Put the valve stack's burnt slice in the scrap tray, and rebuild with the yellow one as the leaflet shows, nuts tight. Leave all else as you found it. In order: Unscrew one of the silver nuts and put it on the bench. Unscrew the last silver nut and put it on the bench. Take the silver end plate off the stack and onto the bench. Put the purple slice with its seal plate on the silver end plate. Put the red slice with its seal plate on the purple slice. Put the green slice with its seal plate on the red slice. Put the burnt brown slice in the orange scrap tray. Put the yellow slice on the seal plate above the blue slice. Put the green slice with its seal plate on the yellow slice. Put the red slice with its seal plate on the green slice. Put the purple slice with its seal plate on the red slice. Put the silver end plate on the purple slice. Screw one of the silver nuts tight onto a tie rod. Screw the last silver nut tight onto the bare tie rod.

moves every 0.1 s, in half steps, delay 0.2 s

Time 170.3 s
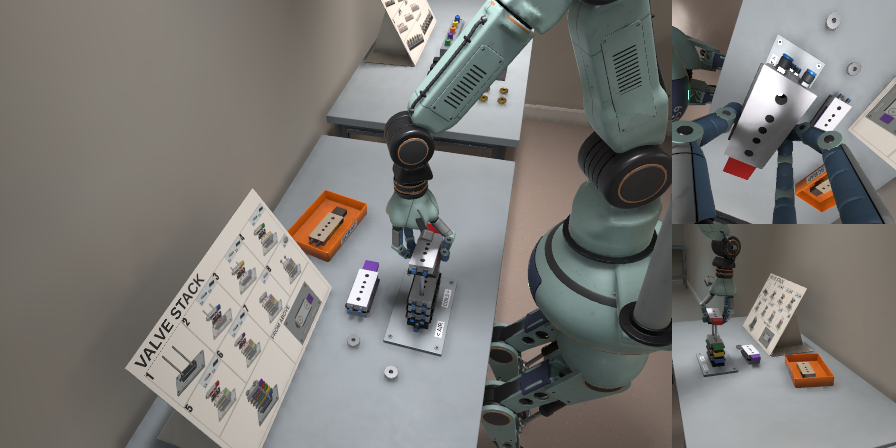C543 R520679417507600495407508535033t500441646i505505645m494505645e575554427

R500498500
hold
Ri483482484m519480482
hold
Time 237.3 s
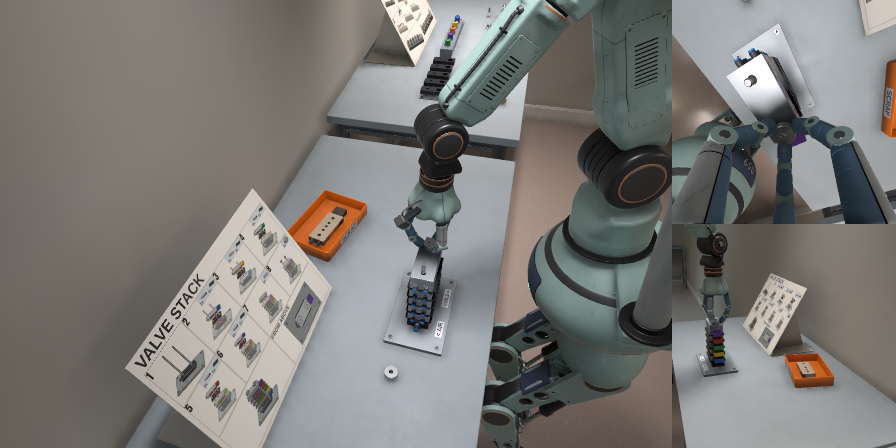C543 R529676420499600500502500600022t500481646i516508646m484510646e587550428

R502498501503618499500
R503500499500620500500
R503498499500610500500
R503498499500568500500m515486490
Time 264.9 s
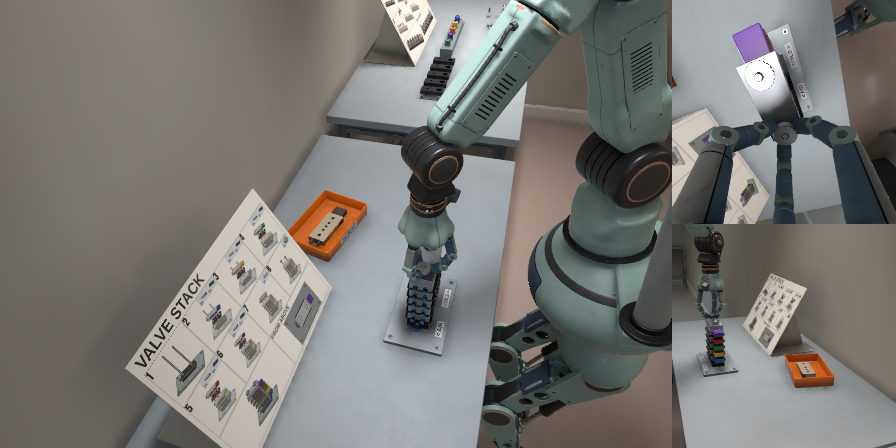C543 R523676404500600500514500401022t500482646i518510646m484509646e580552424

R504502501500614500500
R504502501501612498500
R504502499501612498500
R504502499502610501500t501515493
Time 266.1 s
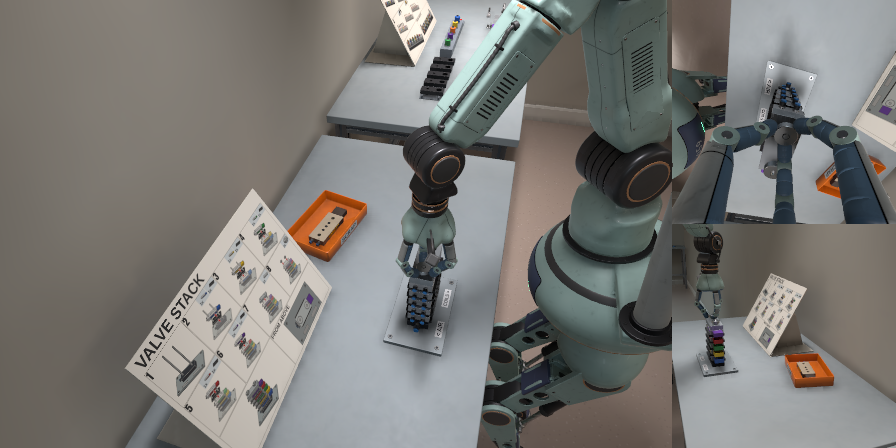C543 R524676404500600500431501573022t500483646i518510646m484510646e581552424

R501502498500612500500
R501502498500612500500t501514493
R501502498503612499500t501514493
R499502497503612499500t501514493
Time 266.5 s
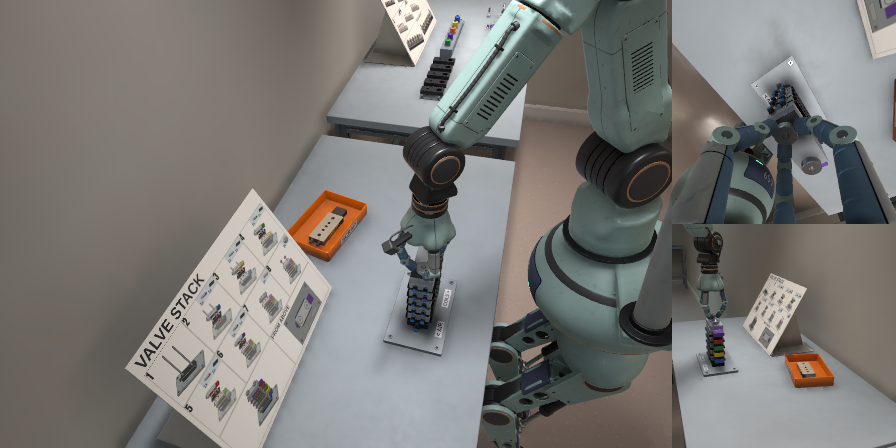C543 R523676404500600499507501600021t500483646i518510646m485510646e581551424

R498502499502612501500t501514493
R500502500500604500500t501514493
R500502500500564500500t501514493
R500502500500526500500t501514493i482488490m512491493
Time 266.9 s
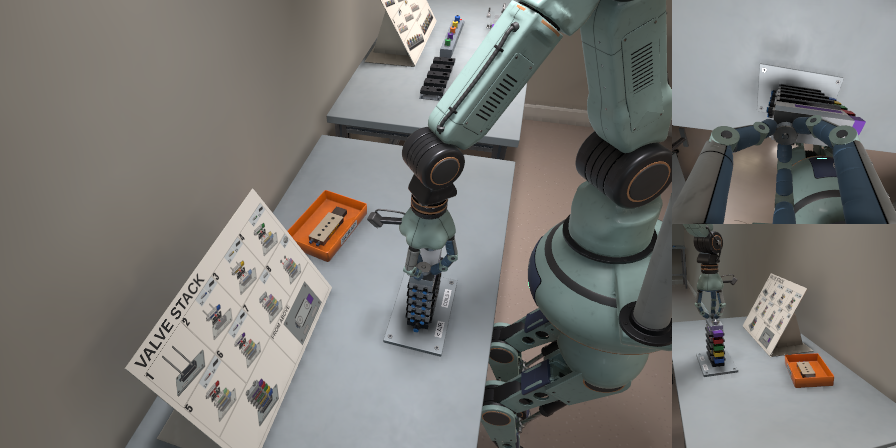C543 R523676403500600500577500563021t500482646i518509646m485509646e580552423

Rt501514493
Rt501514493
R501502498500496500500t501511495i486491493m509494495
R501502498500486500500t500504499i495497498m503498499
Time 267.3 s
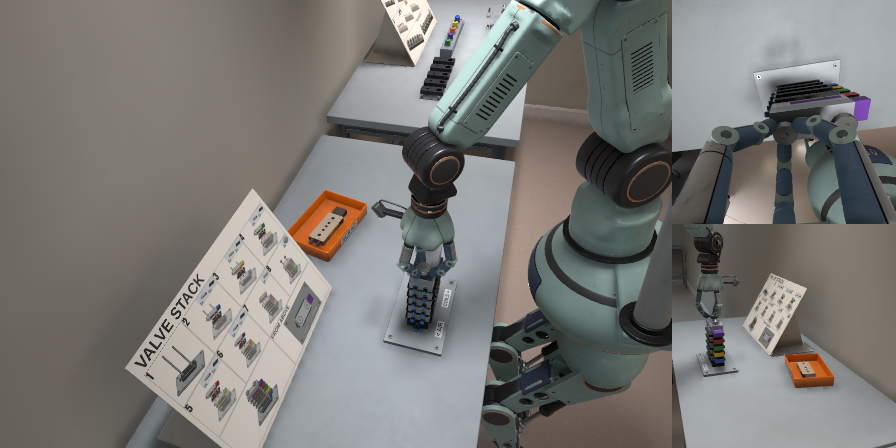C543 R523676404500600500584500554022t500482646i518509646m485509646e580552423

R500502500500472500500t500499500i501500500m499501500
R500502500500436500500t500497500i503501500m497502500
R500502500500400500500t500495500i504501500m496503500
R500500500498382499500
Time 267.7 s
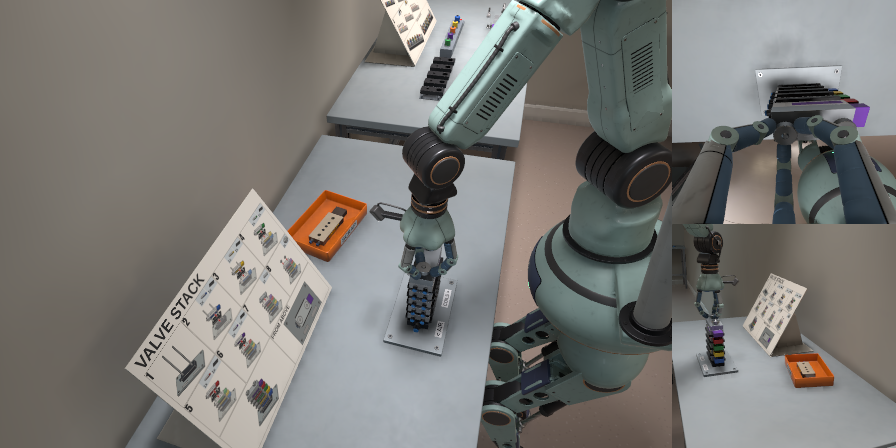C543 R523676404500600500569500572026t500480647i520511647m483510646e580552423

R500498500498380499500i501500500
R500500500498382499500t500498500i500501500
R500500500500382500500m499500500
R500500500500382500500m499500500
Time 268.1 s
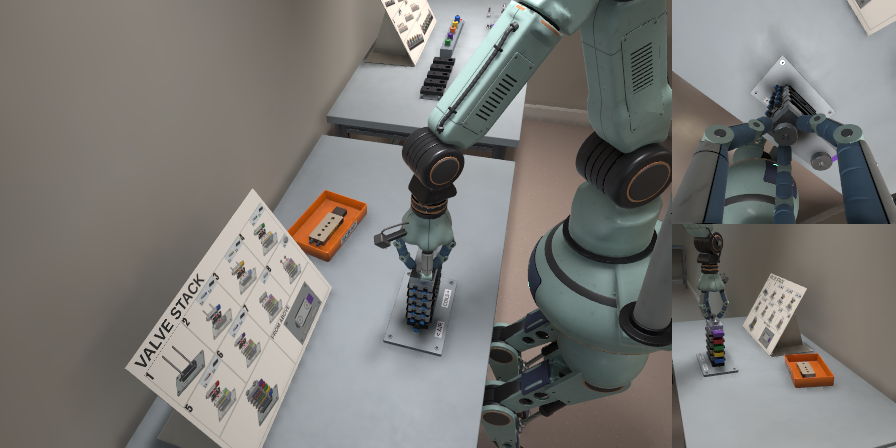C543 R523676403500600500488500599032t500476647i522512646m480512646e580552423

R500498500498384499500t500499500
R500500500498382499500m499500501
R500500500498380499500
R500500500498382499500
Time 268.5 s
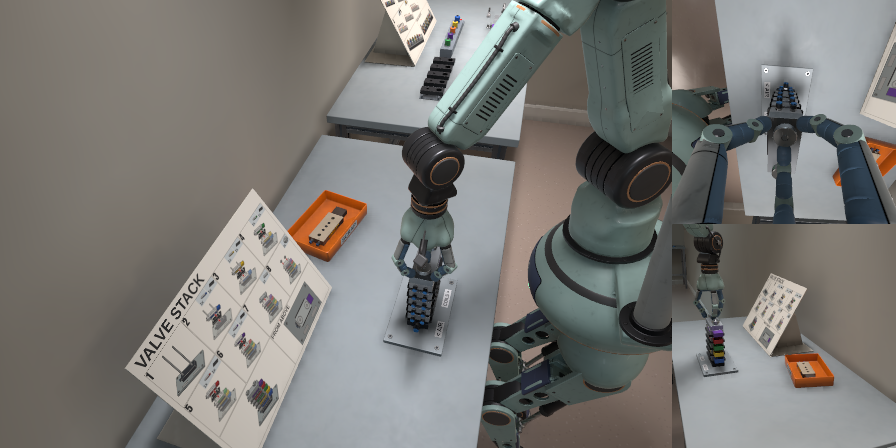C543 R523676404500600500410500544034t500475647i522512646m478512647e580552423

R500500500498382499500
R499500502500382500500
R500498500500382500500
R500498500498380499500
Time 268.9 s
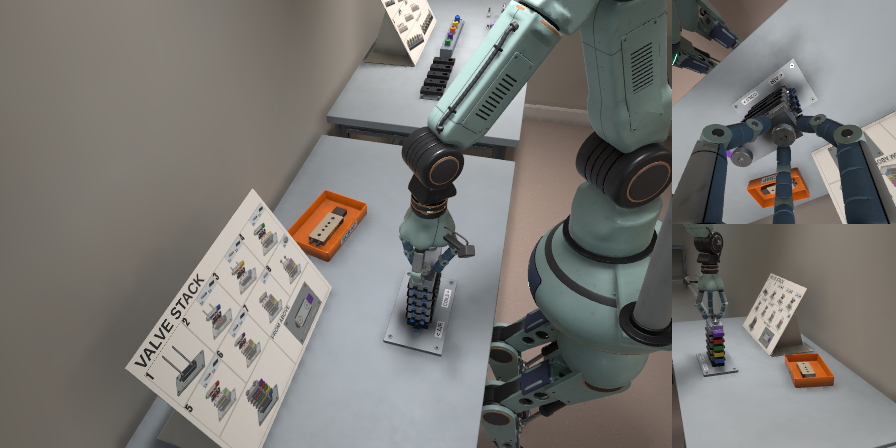C543 R523676404500600500405500469034t500475647i522512646m478512647e580552423

R500500500498382499500
R500500500498382499500
R500500500498382499500
R500500500499380502500
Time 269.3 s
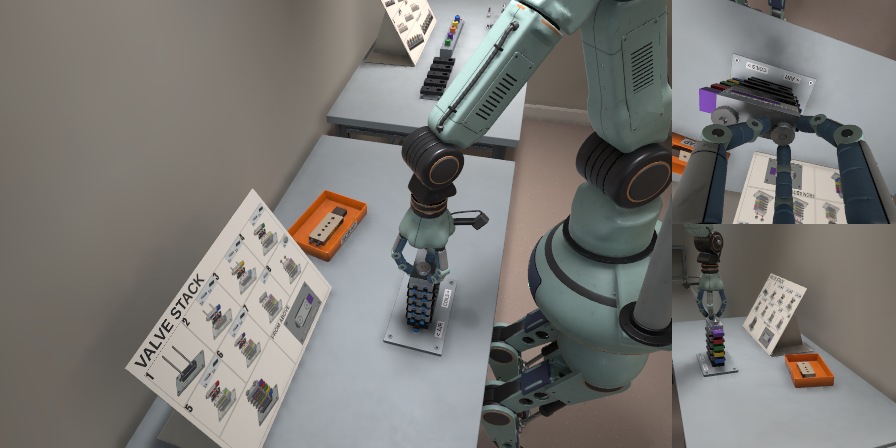C543 R523676404501600500464500407034t500475647i522512646m478512647e580552423

R500500500499382502500
R502498501500382500500
R500500500498380499500
R500500500498382499500
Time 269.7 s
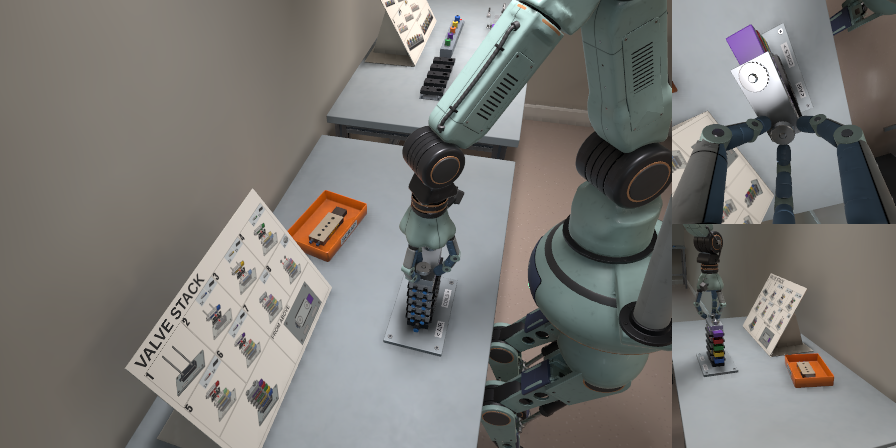C543 R523676404500600500559500419034t500475647i522512646m478512647e581551423

R499500502500382500500
R500498500500382500500
R500500500498390499500
R500500500498430499500
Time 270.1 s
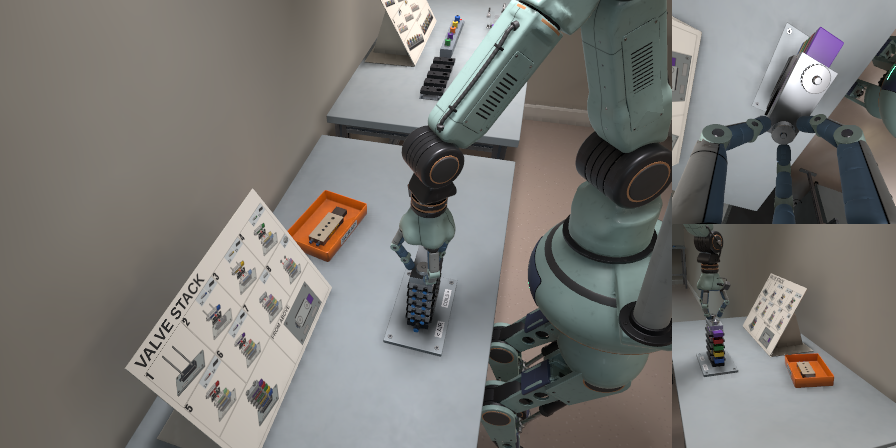C543 R523675404500600500600500494034t500475647i522512646m478512647e581552423

hold
hold
hold
R502500501500502500500t500505500i496498500m505497500
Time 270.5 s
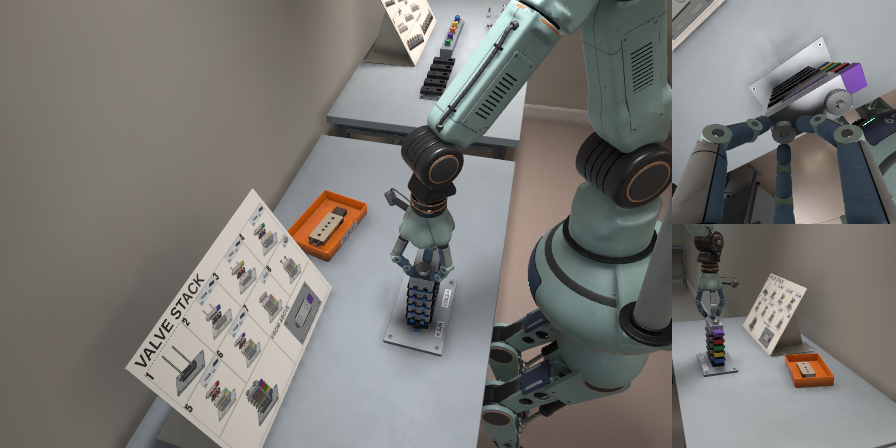C543 R523676404501600500599499514034t500475647i522512646m478512647e580552423

R500500500500504500500
R500500500500508500500t500505500i496498500m505497500
R500500500500514500500t500505500i496498500m506497499
R500500500500526500500t500501500i500499500m505497500
R500500500500538500500t500503498i497498498m504498498
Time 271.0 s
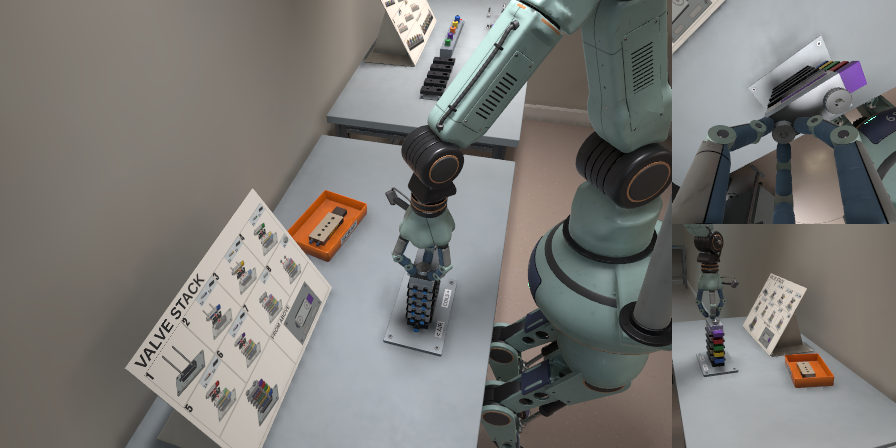C543 R523675404501600500600499508025t500479647i518511647m483510647e581552424

R502500501502560501500t500509496i490494495m510494494
R501500503502584501500t500512494i486493493m512492492
R499500502502602501500t500512495m512491493
R499500502500612500500t500513494i486492493m514491492
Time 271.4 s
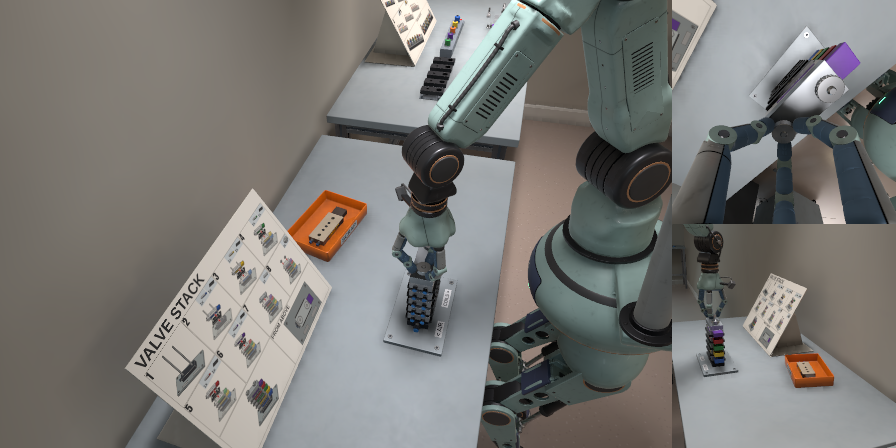C543 R523676404500600500596500473022t500480647i517509646m485509647e581551424

R502500501500618500500t500514494i485490492m516490491
R502500501503618499500t500515493i485490491m517489490
R502500501503618499500
R502500501500618500500
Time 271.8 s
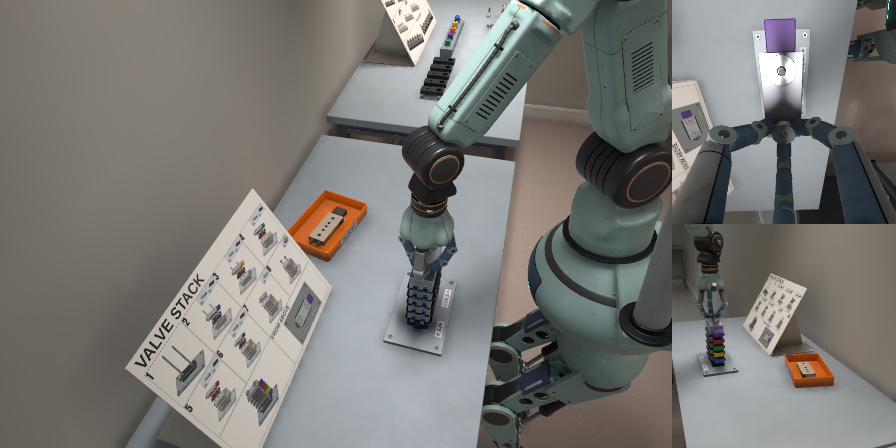C543 R523676404500600500544500410021t500480646i516510646m485509646e581552423

R504498501500618500500
R504498501501620498500
R502500501503618499500
R504500499502618501500i486489492
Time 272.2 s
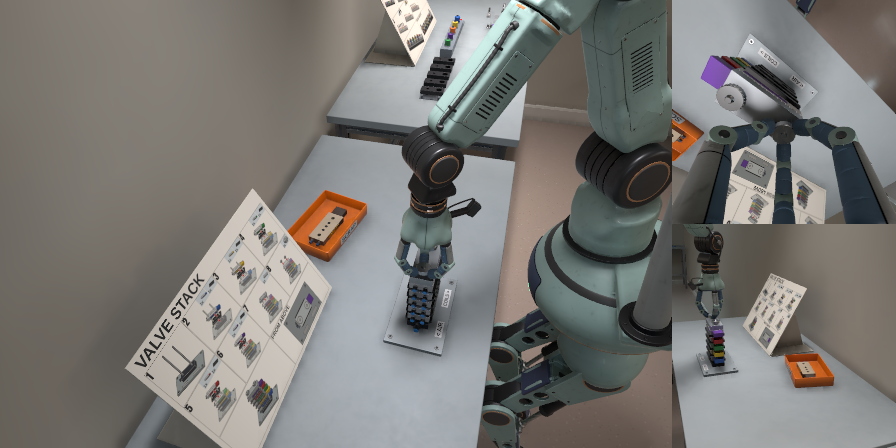C543 R523676404500600500459500409021t500481646i515510646m484509646e581552424

R504498499500618500500
R503500499500620500500
R503500499501618498500
R503498499501618498500
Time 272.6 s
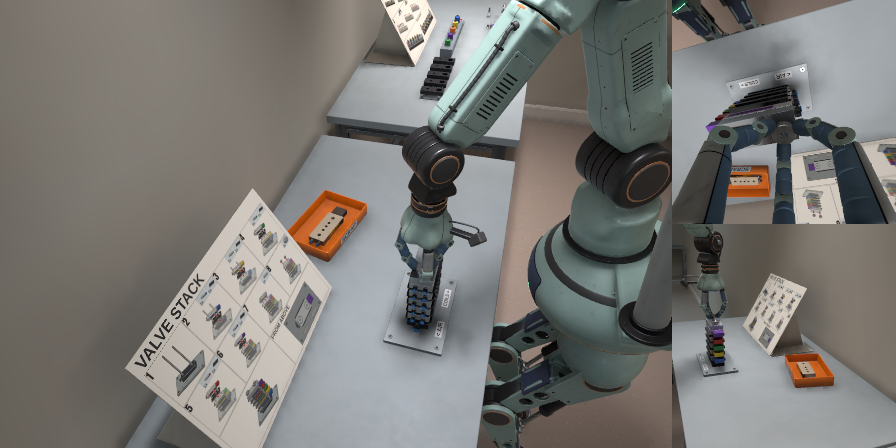C543 R523676404500600500403500474021t500481646i516510646m485509646e581552424

R503500499502618501500
R503500497502620501500
R501498496500618500500
R501500498500616500500i485488491m516488490
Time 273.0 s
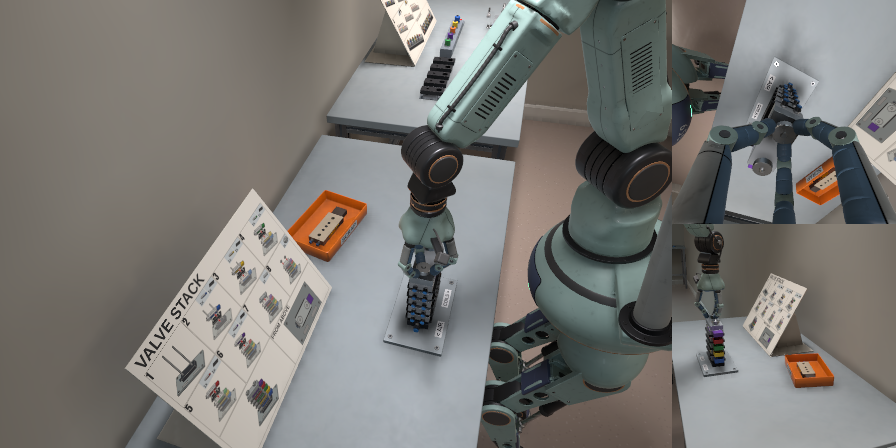C543 R523676404500600500419500558021t500481646i516510646m485509646e581552424

R501500498502618501500
R501498498502618501500
R501498498500618500500
R501500498500618500500
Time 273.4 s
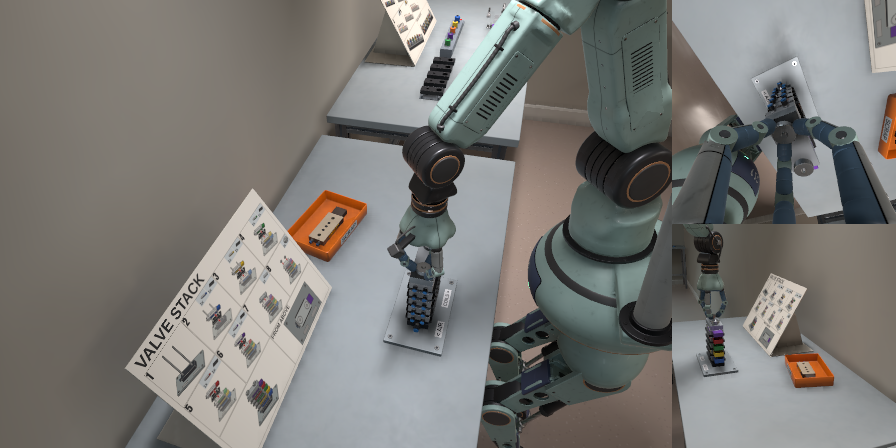C543 R523676404500600500493500600021t500481646i517510646m485509646e581552423

R498500499500618500500
R498498499502612501500
R500498500502570501500
R500500500500524500500
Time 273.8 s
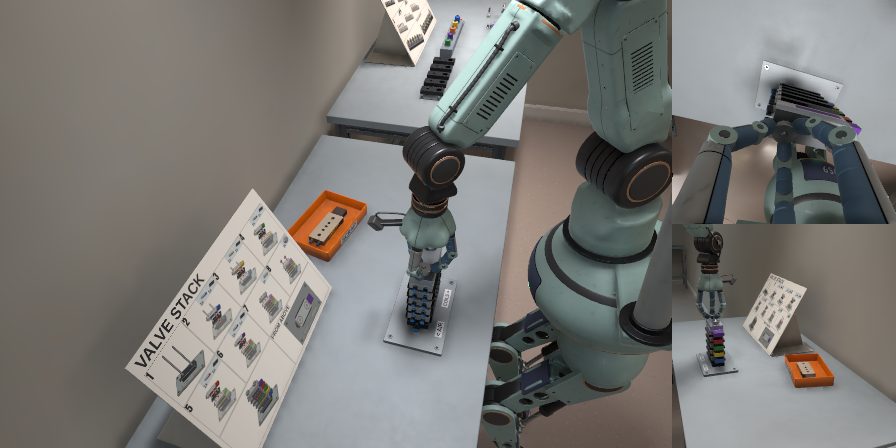C543 R523676404500600500573500569021t500481646i517510646m485509646e581552423

hold
hold
R500498500500488500500t500511495i488491493m512491493
R500498500500472500500t500504499i496497498m504497498
